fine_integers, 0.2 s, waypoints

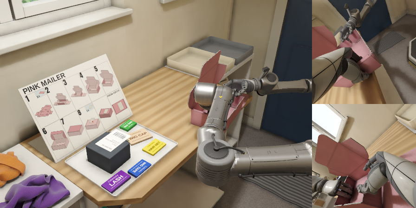R 586 -145 880, 4 100 -7, 100 -5 -7, 33, tips 13 17 134, 16 85 135, 7 47 80, -11 43 72. L 575 74 822, 7 4 -100, -3 100 3, 3, tips 17 -41 134, 26 -60 135, 7 -60 135, -11 -60 131. Base. Camera 169 1099 1591, 48 -71 -52, -83 -56 0
58589,-14468,87972,-13298,-11791,-11535,3273,1309,1709,13399,1610,8502,13522,657,4701,8026,-1053,4334,7157,57460,7434,82226,-514,30659,526,289,1695,-4085,13407,2606,-5963,13525,733,-6025,13480,-1074,-6047,13093,0,0,0

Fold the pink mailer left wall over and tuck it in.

58668,-14459,87922,-13303,-11782,-11530,3310,1317,1662,13400,1638,8480,13499,657,4704,7975,-1051,4334,7167,57458,7513,81062,-493,30770,1064,0,2204,-7928,11388,2077,-3905,12464,619,-4943,12989,-1072,-5525,12896,-5,4,-4
